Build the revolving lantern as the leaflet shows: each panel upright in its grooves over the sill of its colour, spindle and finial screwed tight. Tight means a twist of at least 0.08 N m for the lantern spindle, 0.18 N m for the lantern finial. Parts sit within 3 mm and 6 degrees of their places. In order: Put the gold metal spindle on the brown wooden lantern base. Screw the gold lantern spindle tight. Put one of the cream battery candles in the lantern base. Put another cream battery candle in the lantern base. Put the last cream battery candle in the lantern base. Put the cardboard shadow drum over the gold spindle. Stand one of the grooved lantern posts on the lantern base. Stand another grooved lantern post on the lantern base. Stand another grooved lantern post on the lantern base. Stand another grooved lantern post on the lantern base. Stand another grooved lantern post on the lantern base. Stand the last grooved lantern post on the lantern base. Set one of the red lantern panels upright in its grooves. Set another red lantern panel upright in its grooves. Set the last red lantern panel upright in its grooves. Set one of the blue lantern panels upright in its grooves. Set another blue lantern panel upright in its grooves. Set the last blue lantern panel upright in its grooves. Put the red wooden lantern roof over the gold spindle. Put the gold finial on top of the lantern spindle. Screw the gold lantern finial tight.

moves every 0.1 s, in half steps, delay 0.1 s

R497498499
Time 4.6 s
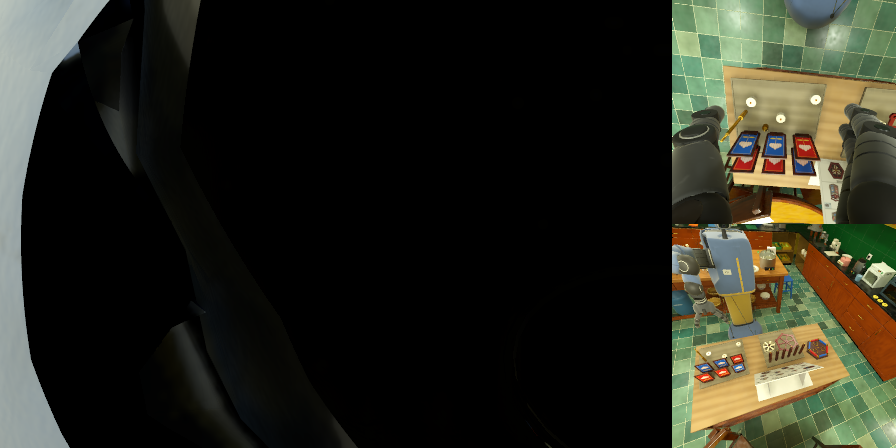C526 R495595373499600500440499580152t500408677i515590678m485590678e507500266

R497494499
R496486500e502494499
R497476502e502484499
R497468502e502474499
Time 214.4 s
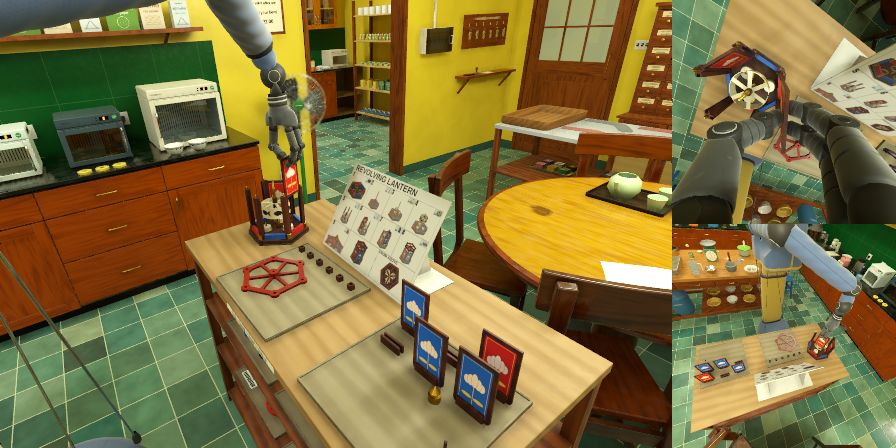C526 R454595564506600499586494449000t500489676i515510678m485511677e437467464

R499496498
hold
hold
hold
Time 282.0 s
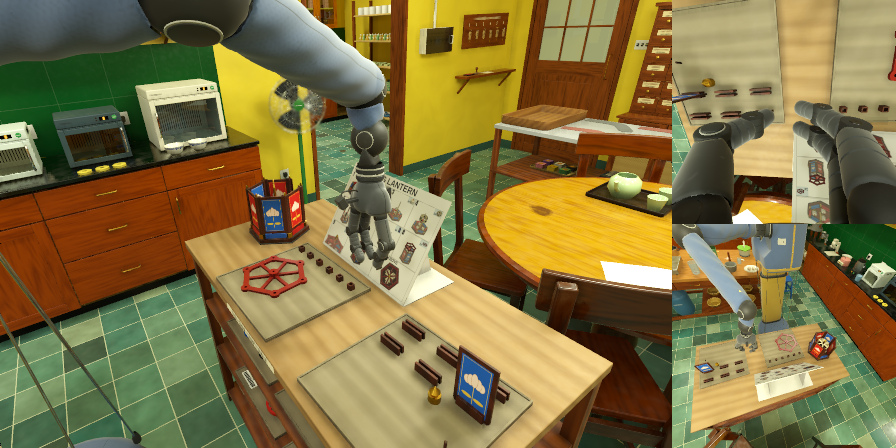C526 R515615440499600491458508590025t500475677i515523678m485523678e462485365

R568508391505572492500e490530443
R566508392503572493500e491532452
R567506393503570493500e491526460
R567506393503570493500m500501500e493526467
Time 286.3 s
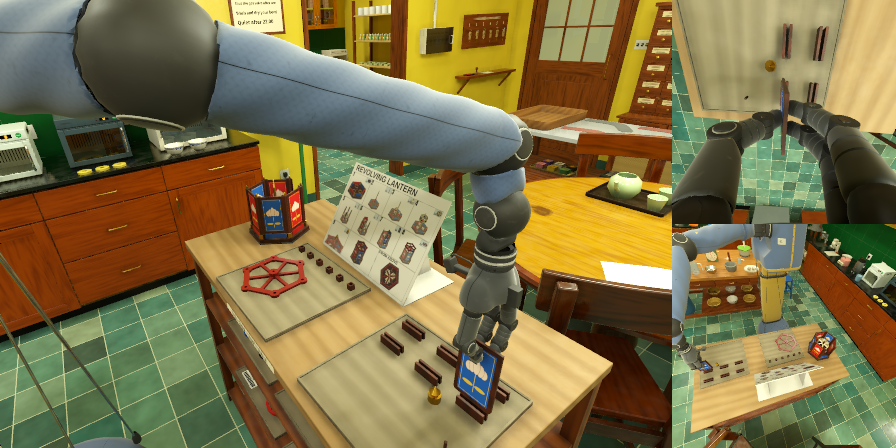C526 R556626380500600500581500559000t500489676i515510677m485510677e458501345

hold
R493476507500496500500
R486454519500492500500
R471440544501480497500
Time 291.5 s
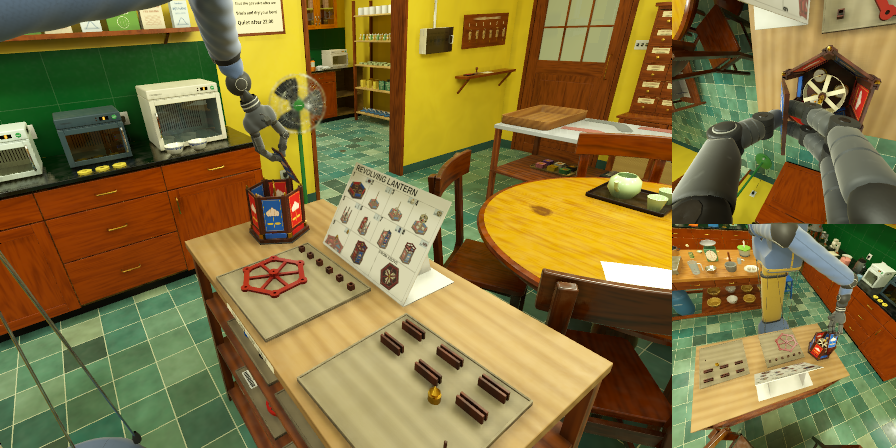C526 R444594581532592521420538454000t500489676i515510677m485510677e436467467

hold
R496498500500498500500
R498500501
R498502501
R497502499
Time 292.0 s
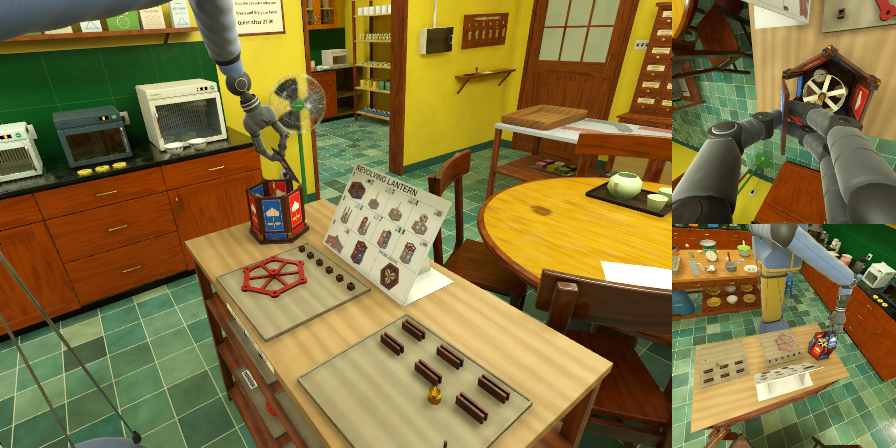C526 R444595581532592521420538453000t500489676i515510677m485510677e436468466

R494502499
R494502499
R496502500499500503500
R498500501498500504500
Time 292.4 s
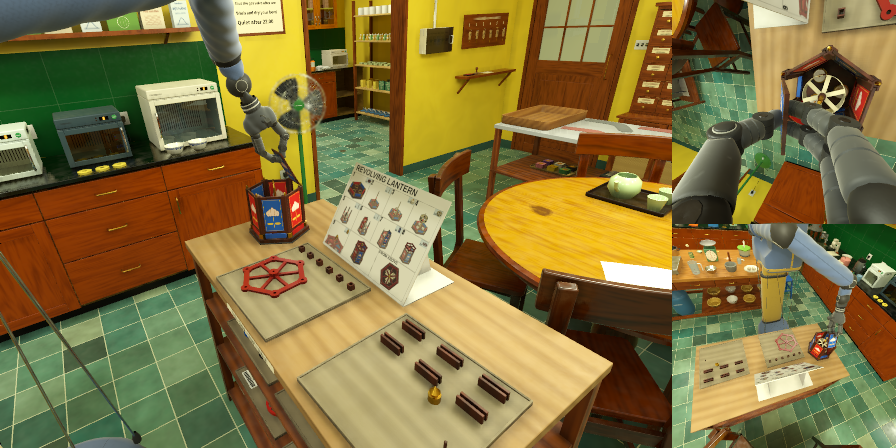C526 R444596581532592521420538453000t500489676i515510677m485510677e436468466

R504496502495500510500
R510492508489500516500e491510515
R520492513486500523500e483516530
R525492517482500528500
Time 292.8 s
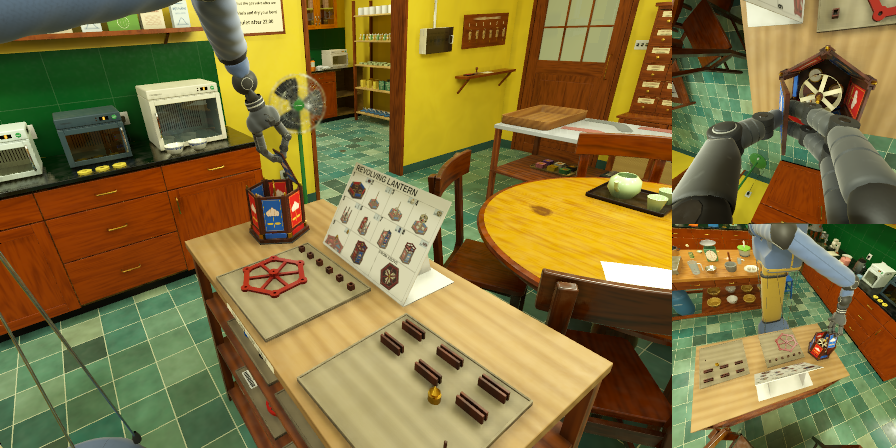C526 R446595581525595517418530452000t500489676i515510677m485511677e435469467

R530494517482500531500
R529498520482500528500
R526502519484500524500
R520506516488500519500
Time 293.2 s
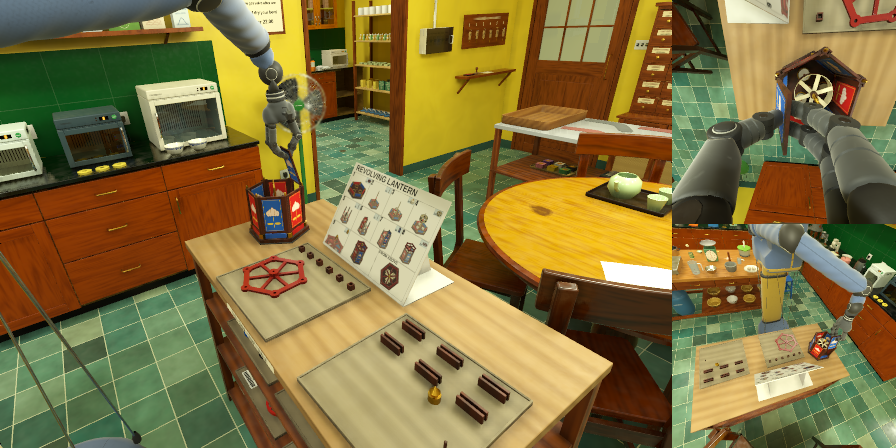C526 R452594585504600505414506449000t500489675i515511677m485511678e429474477

R510504508493500511500
hold
hold
hold
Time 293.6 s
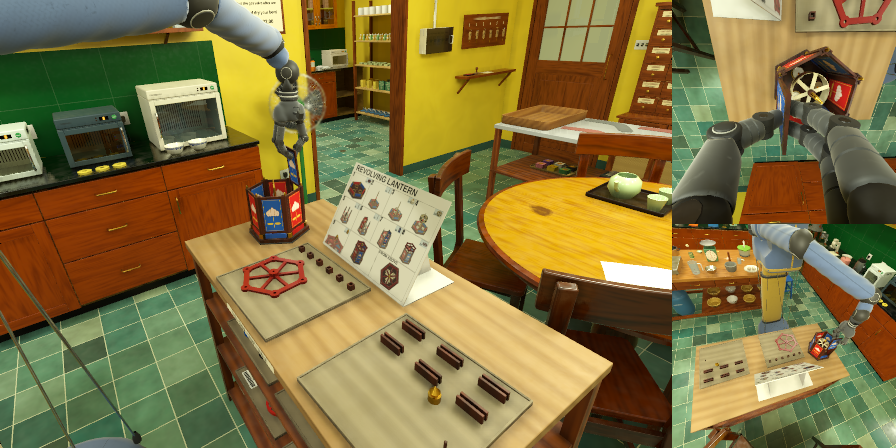C526 R455596587494600499414494449000t500489676i515511678m485511677e422480486

hold
hold
hold
hold
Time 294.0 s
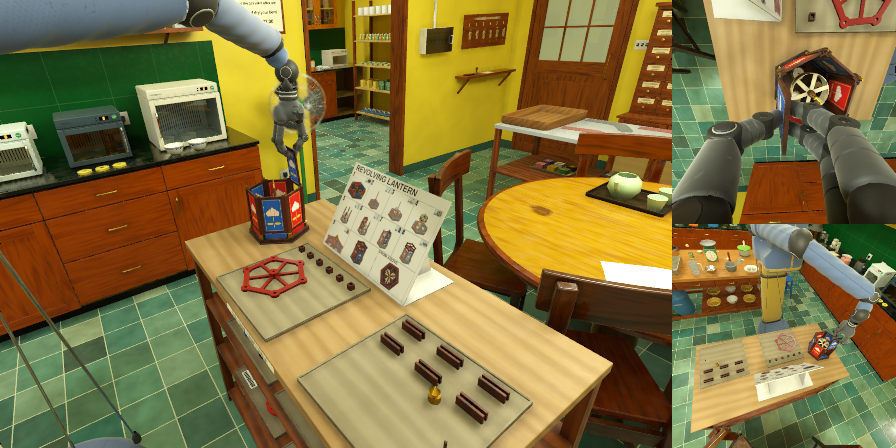C526 R455595587495600499414495449000t500489676i515511678m485511677e422480486

R496498498
hold
hold
hold
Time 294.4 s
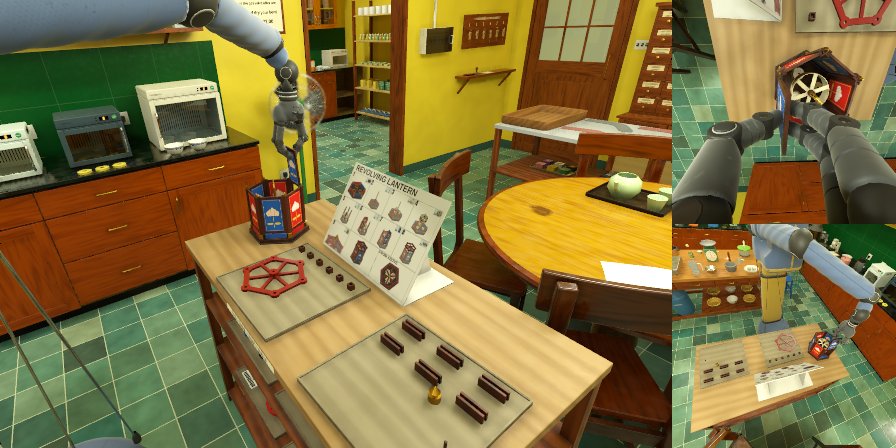C526 R455595587495600499414495449000t500489676i515511678m485511677e422480486

R497516499t500513494i500488495m500488495
R496536500498500501500t500510496i500491497m500491497
R496558500t500507498i500493498m500494498
R497570502498500501500t500505498i500495498m500495498
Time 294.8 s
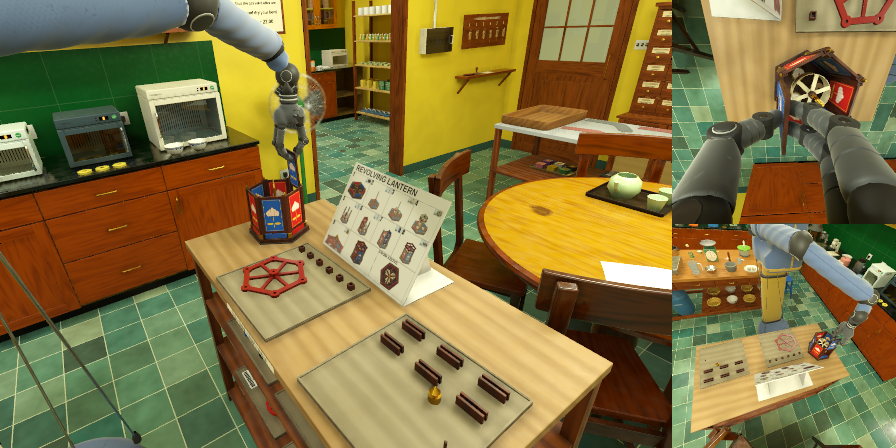C526 R455599587494600499414494449000t500489676i515511678m485511678e421483487

R497578499499500503500t500504498i500496498m500496498
R497576499498500504500m500497499
R497574499t500503499i500497499
R494568502498500501500
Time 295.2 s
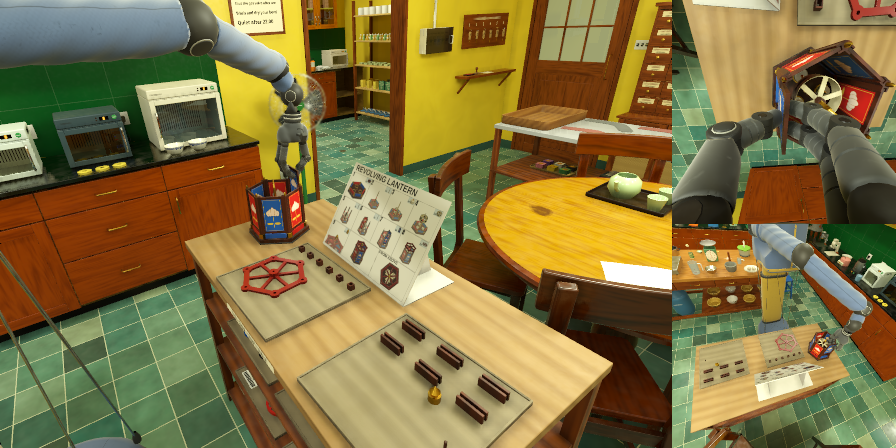C526 R455615587491600497414491449001t500488676i515511678m485511678e416496492

R496556500t500502499i500498499m500497499
R494538499m500498499
R495518496t500502499
hold
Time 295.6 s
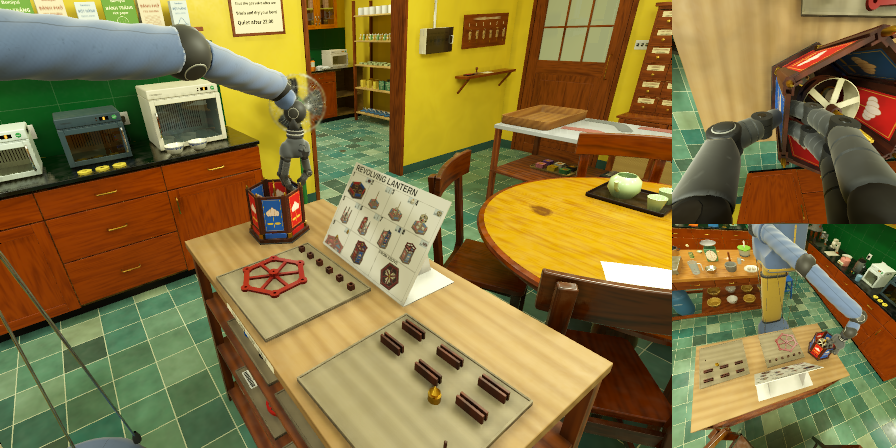C526 R455628588490599496415490449002t500487676i515511678m485511678e410508497

hold
hold
hold
hold
R495498492
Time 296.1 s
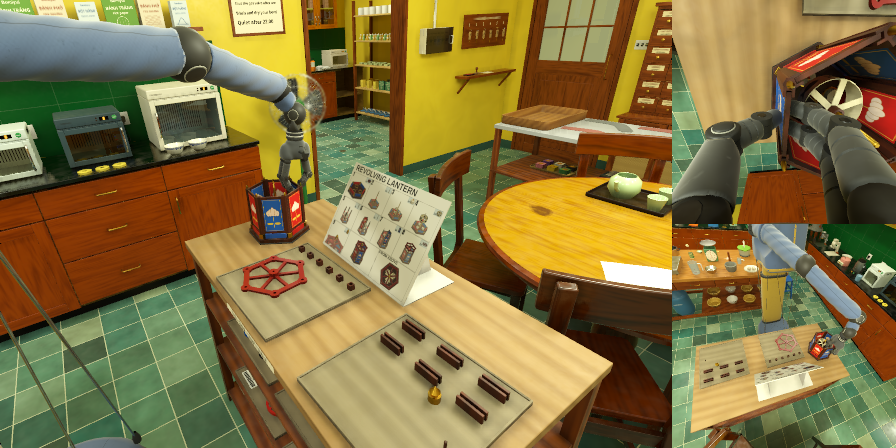C526 R455629588491599496415490449002t500487676i515511678m485511678e410509497

hold
Ri500499500
hold
hold
hold
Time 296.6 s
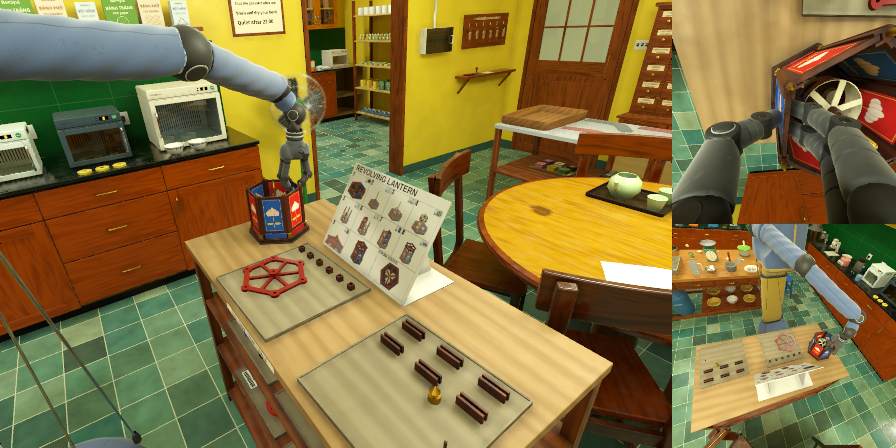C526 R455629588491600496415490449002t500487676i515512678m485512678e411508496

Rt500501500m500499500
Rt500501500i500499500m500499500
Rt500499500i500501500m500501500
Rt500497500i500503500m500503500
Rt500496500i500504500m500504500
Rt500495500i500505500m500505500
Ri500504500m500504500
hold
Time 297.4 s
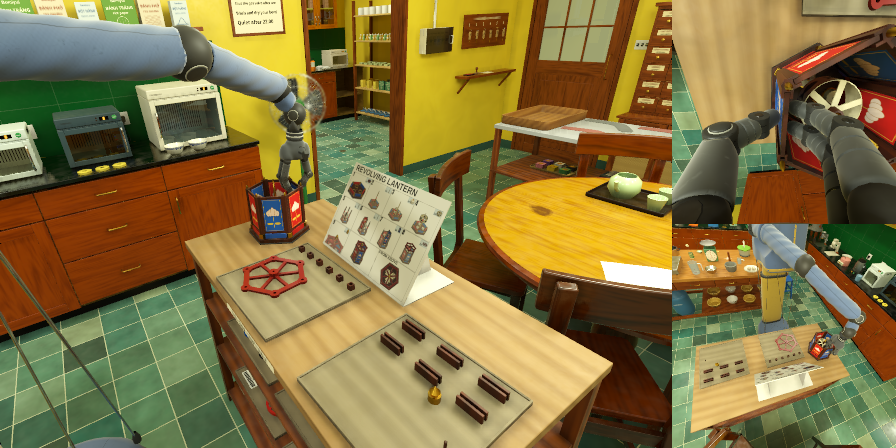C526 R455629588491599496415490449010t500483677i515515678m485515678e411508496

hold
hold
R494490494
R494470494
R497442495
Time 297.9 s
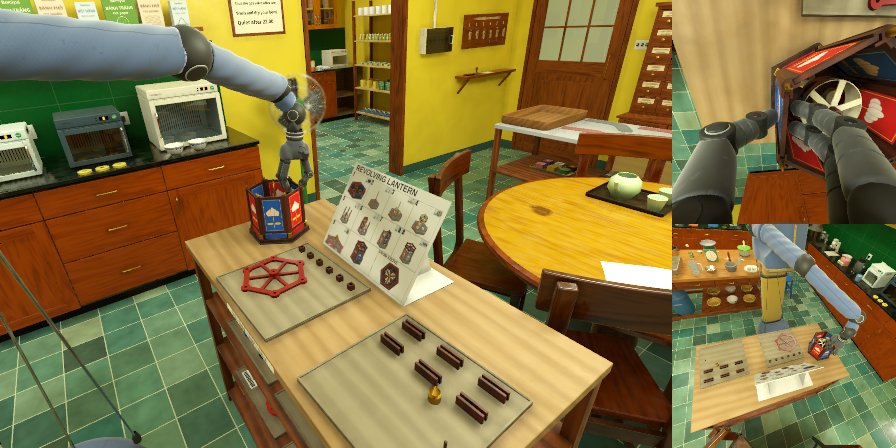C526 R455628587491599496415490449014t500481677i515518678m485518678e411507496

R496414493
R494400483498502501500t500499500i500501500m500501500
R493408467
R490434447498502501500t500497500i500503500m500503500
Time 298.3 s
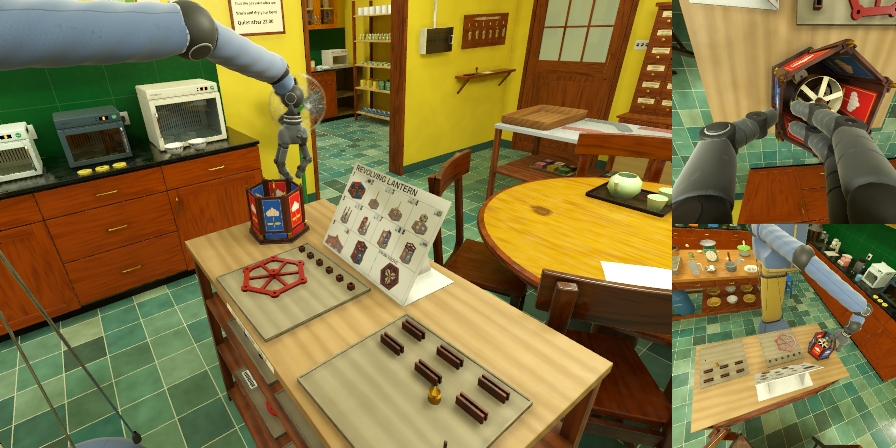C526 R455612587491600497414491449015t500481677i515518678m485518678e417494491

R489466427500504500500
R485494410499504498500t500496500i500504500m500504500e574468411
R484522396501504497500
R479544388501504497500t500496500i500504500m500504500
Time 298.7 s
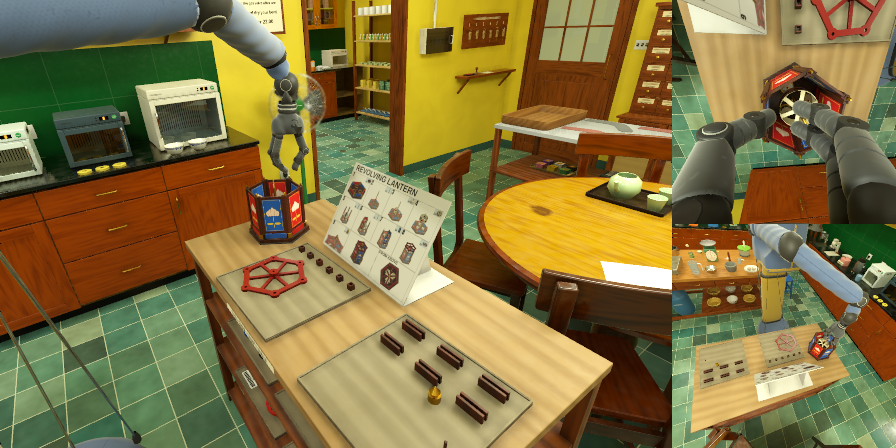C526 R453604572493600497413492451021t500477677i515521678m485521678e433481473

R479558388500504500500
R481564391500504500500t500496500i500504500m500504500
R481570396499506498500
R481572396501504497500t500496500i500504500m500504500
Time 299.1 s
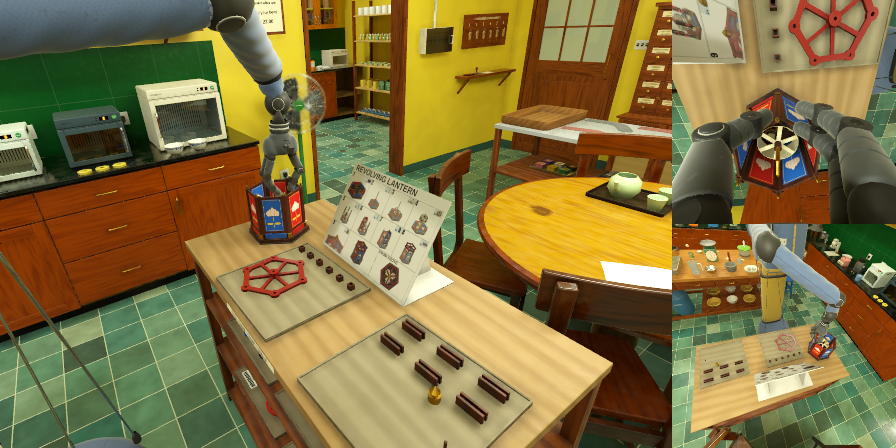C526 R449615549495600498411495454029t500473677i515525678m485525678e448484451

R481572396501504497500e534538424
R481574396501504497500t500496500i500504500m500504500e531534426
R482572398501504497500
R483570399501504497500t500496500i500504500m500504500
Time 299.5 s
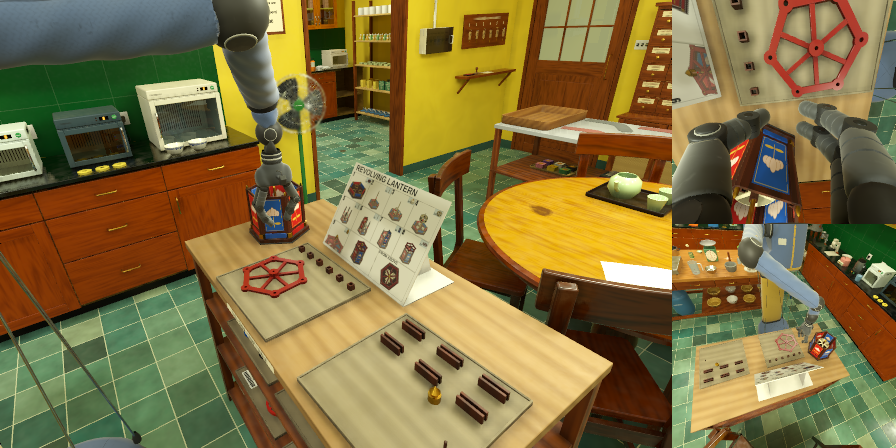C526 R446631527498600499410497457037t500469677i515529678m485529678e456491434

R482568405502504499500
R484558415502504499500i500503500m500503500
R488542436t500499500
R491526460499502498500
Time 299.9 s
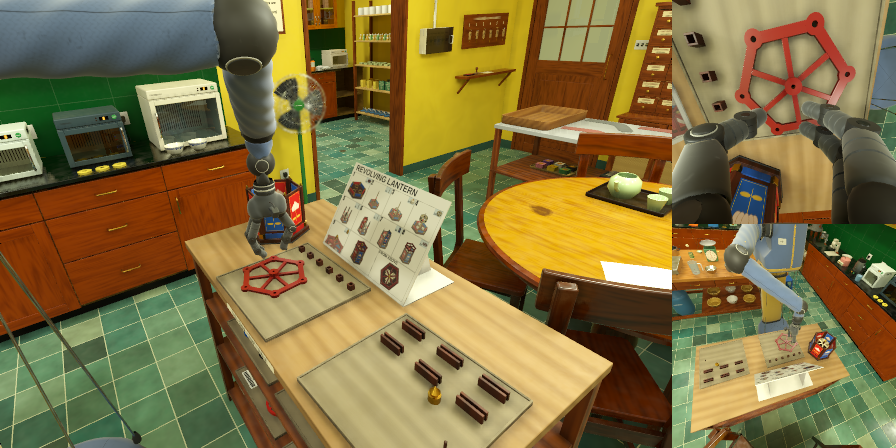C526 R443646507499600500408499460044t500466677i515533678m485532678e460499418

R494512483
hold
hold
hold
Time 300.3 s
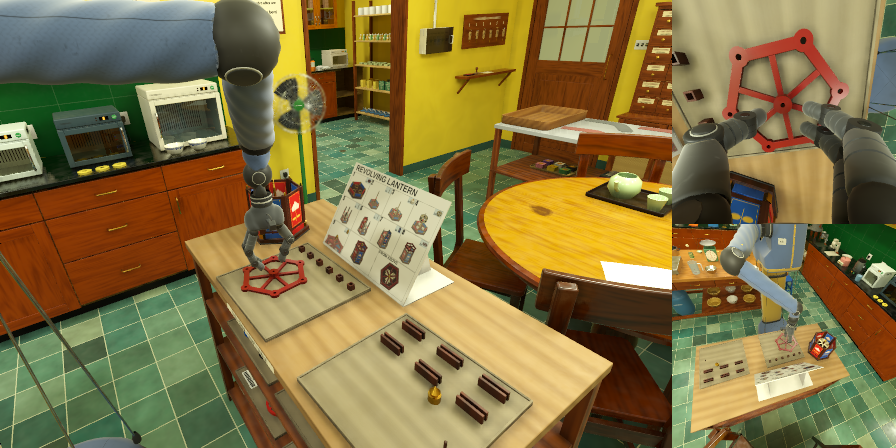C526 R443650501500600500408500461046t500465677i515534678m485533678e461501415

R497496499
hold
R498494504
R499494506
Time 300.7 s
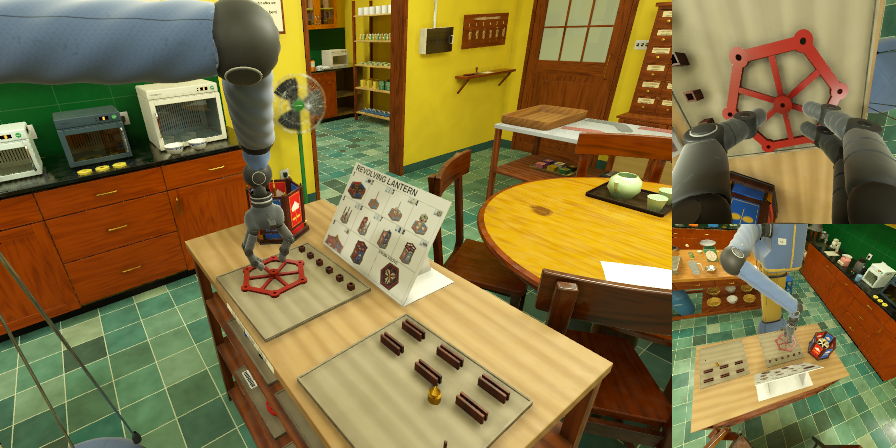C526 R443650501500600500408500461046t500465677i515534678m485533678e461501415

hold
hold
R498520501
R501540502500502500500t500501500i500499500m500499500e496528509
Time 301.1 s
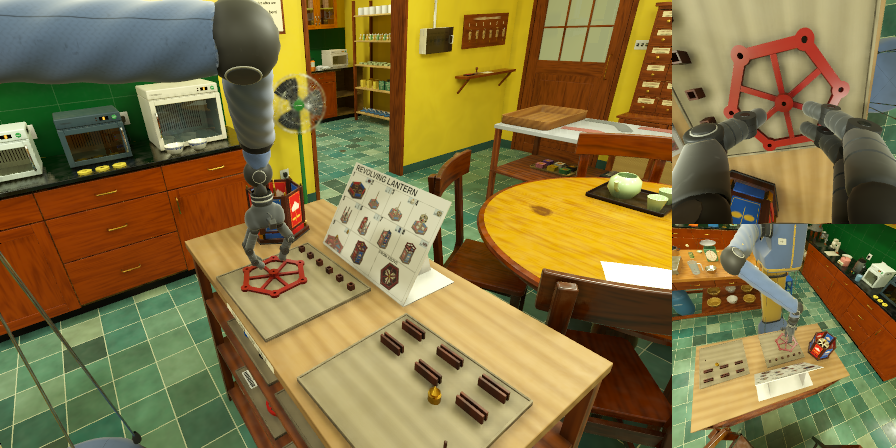C526 R443650502500600500408500461046t500465677i515534678m485533678e461501415

R500548500t500504499i500496499m500496499e495530515
R501540502t500504500i500496500m500496500
R497526499t500511500i500488500m500488500
R497508499t500511500i500488500m500488500
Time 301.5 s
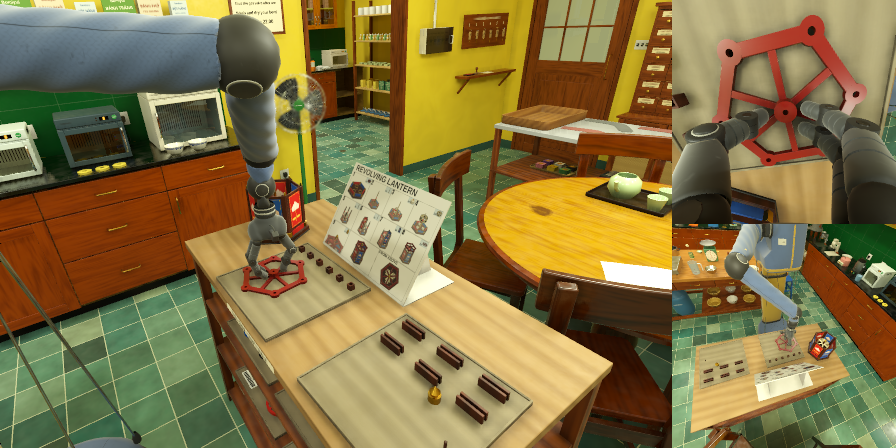C526 R443660502499600499408499461039t500469676i515530678m485530678e460506418

Rt500504499i500496499m500497499
Rt500504498i500497498m500499499
Rt500506498i500494498m500498499
hold
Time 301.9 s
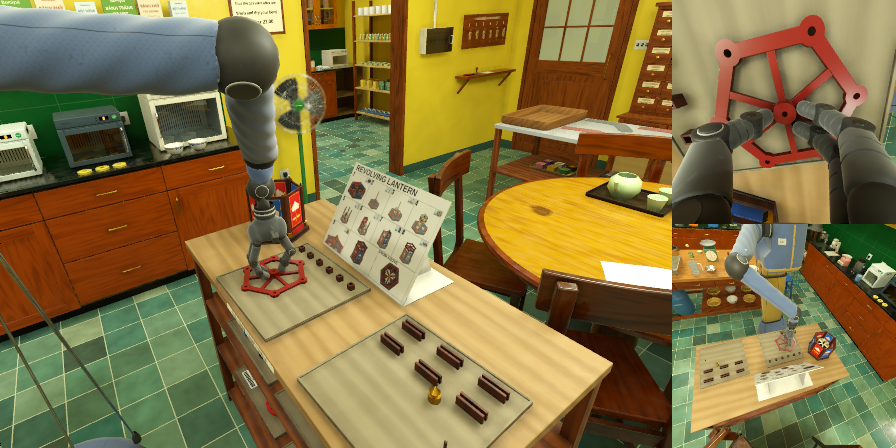C526 R443660502500600500408499462028t500475676i515526678m485523677e460507418

hold
R497500499
R497494499
R497486499
R497480499
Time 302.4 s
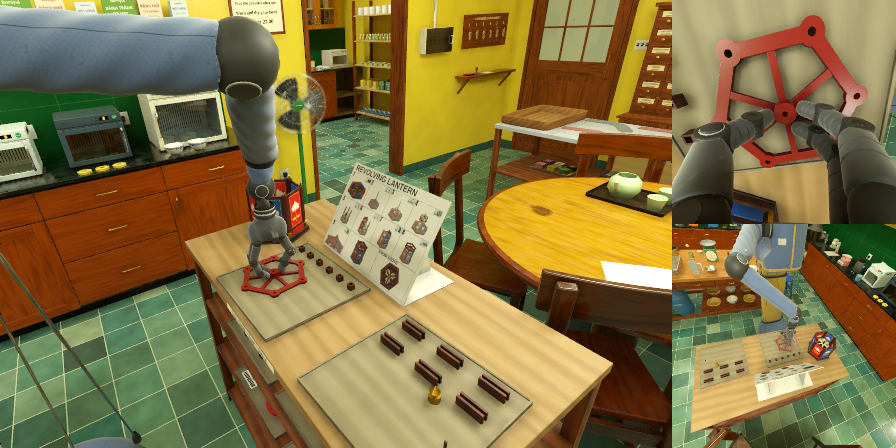C526 R443660502500600500408500462025t500476676i515525678m485521677e460507418

R497478499t500504499i500495499m500498500
R497484499t500505499i500494499
Ri500493498m500497499
Rt500506498i500492498m500497499
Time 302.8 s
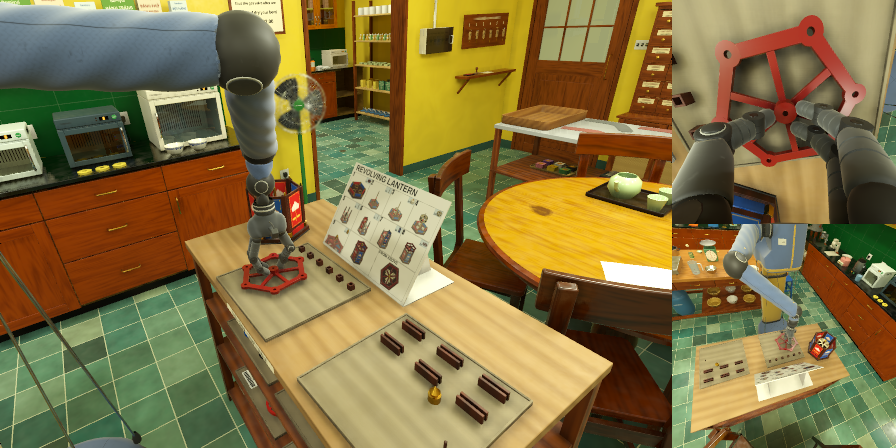C526 R443656502500600500408500462022t500477676i515524678m485520677e461505417

Rt500507498i500491498m500496499
Rt500508497i500490497
Rt500509497i500490497
R496484500t500510497i500489497m500496499
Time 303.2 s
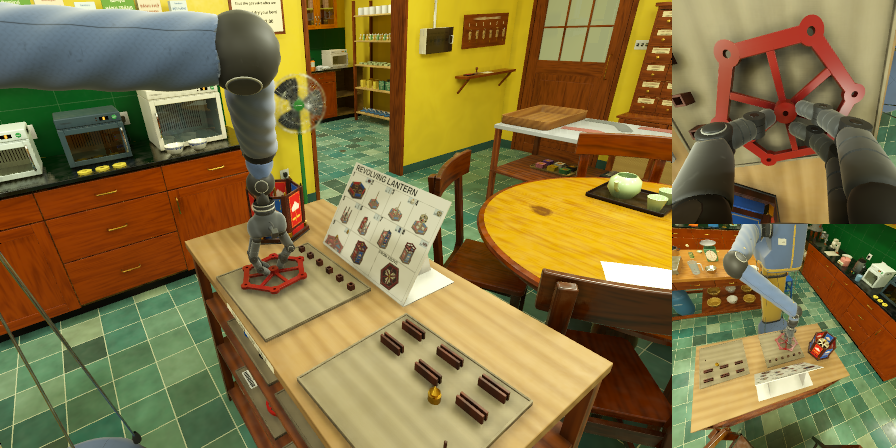C526 R443656502500600500408500462020t500478676i515524678m485518677e460505417

R496462500i500488496
R498432504t500511496i500487496m500495498
R500402507t500512496i500486496m500494498e506442487
R495382522500498500500i500485495e501428497
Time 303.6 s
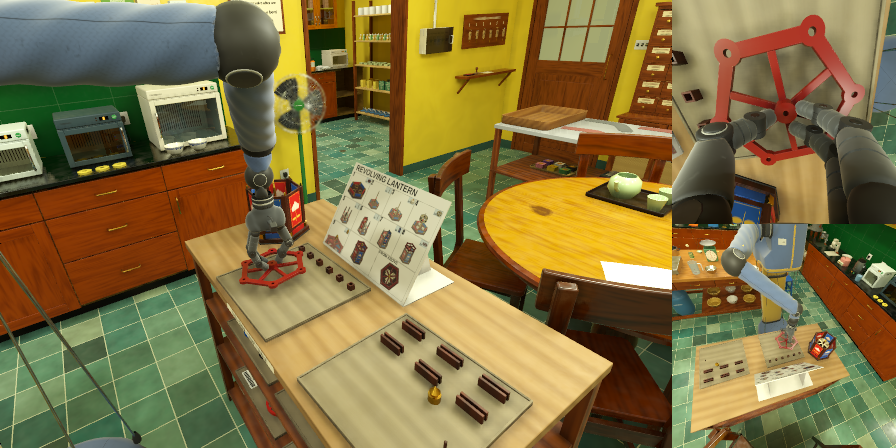C526 R443649502500600500408500461019t500479676i515524678m485518677e461501415

R492376540500494500500t500513495m500493498e496426512
R492384562498492501500e489436535
R491396584498490501500t500512496m500494498e480444562
R489414602498486501500t500511496e476454577
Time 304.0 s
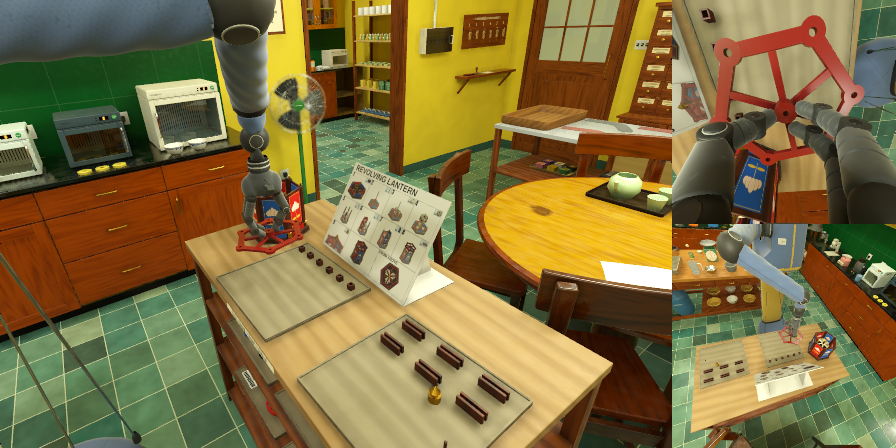C526 R443625510500600501409500458019t500479676i515524679m485517677e460485417

R487426615499484503500i500486495m500495498e470464588
R487438617499484503500e463472599
R486450620500484500500t500510496
R485454626502482499500
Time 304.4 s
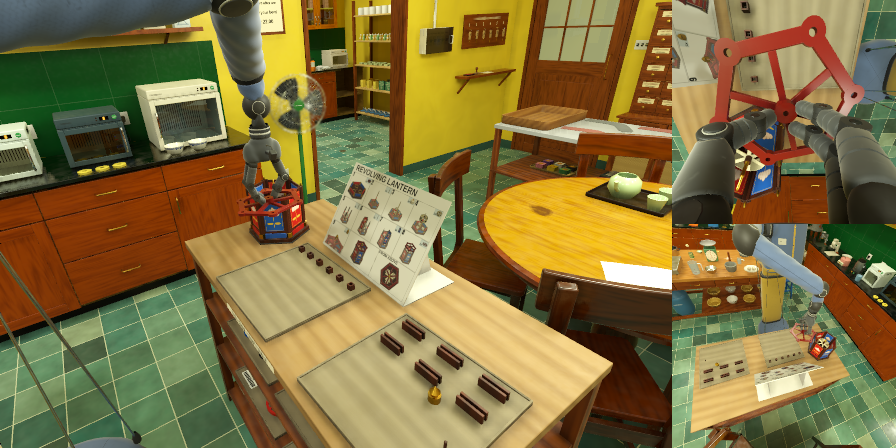C526 R441609532498600500414498449019t500479676i515524678m485517677e454476435

R485458626500482500500
R487464625501484502500
R487474625503484501500
R488492607502486499500e436512597
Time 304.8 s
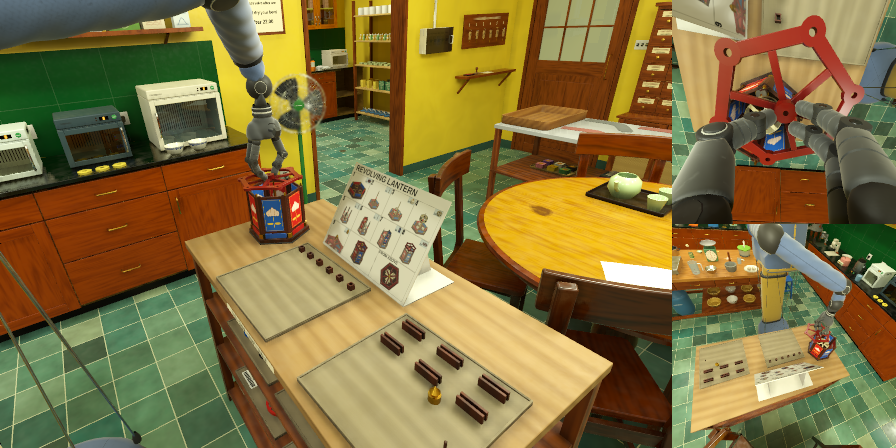C526 R438601559497600500422497438019t500479676i515523678m485517677e443474458

R489514580502488499500e446522579
R493530549502492499500
R497540521
R498532504
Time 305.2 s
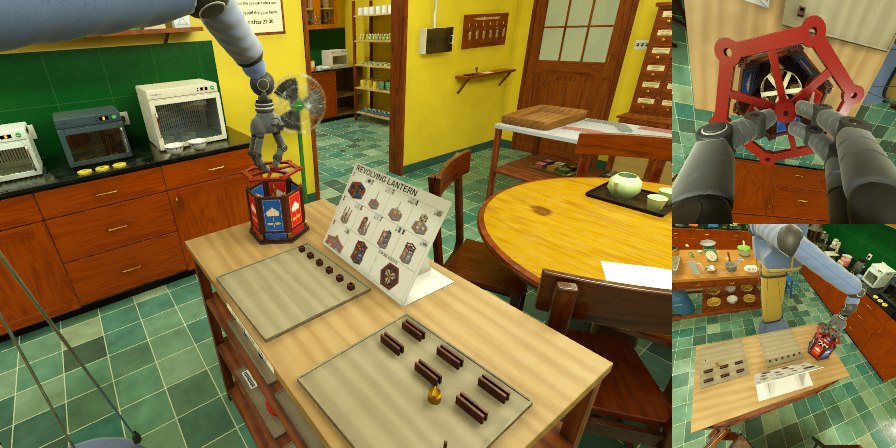C526 R437603578496600500428497431019t500479676i515523678m485517677e431477475

hold
hold
hold
R496498500
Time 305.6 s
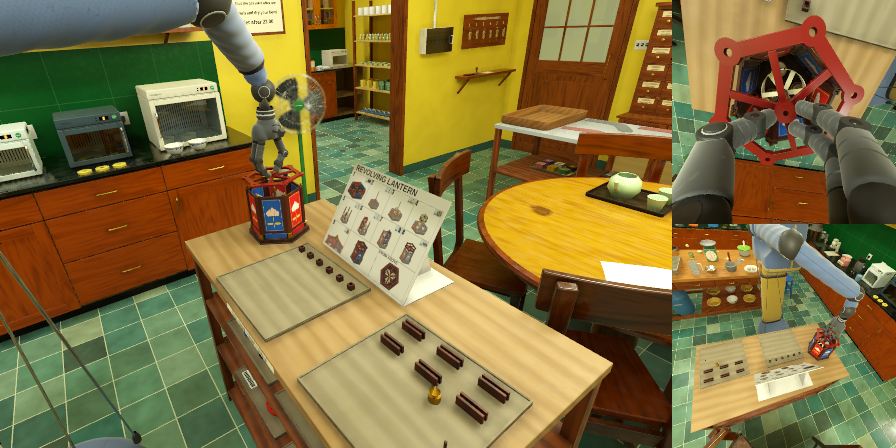C526 R437607578496600500428497431019t500479676i515523678m485517677e431480476

hold
hold
R497500499
R497500499
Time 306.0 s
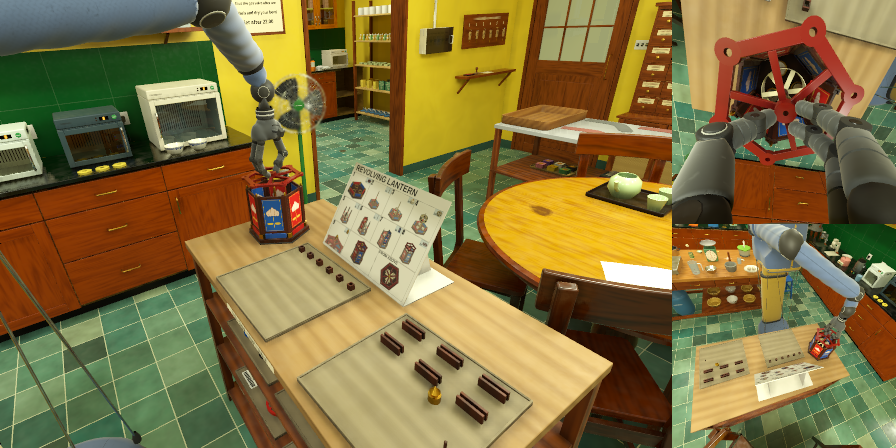C526 R436608578496600500428498431019t500479676i515523678m485517677e431480476

hold
hold
hold
R498498501498496504500
R499500503496494505500
